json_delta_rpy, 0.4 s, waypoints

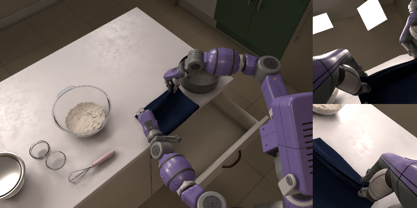R 477 -538 942, -7 19 -98, 90 -42 -14, 0, tips 16 38 125, 23 53 126, 3 52 126, -13 47 122. L 588 -387 957, 22 -69 -69, -44 55 -70, 1, tips 14 -39 126, 20 -54 127, 5 -54 126, -12 -49 120. Camera 510 310 2047, 3 -57 -82, -100 -5 0

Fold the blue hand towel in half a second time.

{"right": {"position": {"x": 1.9, "y": -2.1, "z": -0.8}, "rotation": {"roll": -0.2, "pitch": 0.2, "yaw": 0.0}, "thumb": {"thumb_x": 1.0, "thumb_y": 14.0, "thumb_z": -6.5}, "index": {"index_x": -3.0, "index_y": -7.5, "index_z": -4.0}, "middle": {"middle_x": 1.0, "middle_y": 1.0, "middle_z": -2.0}, "ring": {"ring_x": 0.0, "ring_y": 6.0, "ring_z": 1.0}}, "left": {"position": {"x": 1.9, "y": 1.4, "z": -1.9}, "rotation": {"roll": 0.1, "pitch": -0.1, "yaw": 0.3}, "grip": 0.00, "thumb": {"thumb_x": 4.2, "thumb_y": -31.0, "thumb_z": -13.6}, "index": {"index_x": -0.9, "index_y": 19.7, "index_z": -8.1}, "middle": {"middle_x": 0.2, "middle_y": 10.3, "middle_z": -5.1}, "ring": {"ring_x": 0.1, "ring_y": -0.7, "ring_z": 0.4}}}
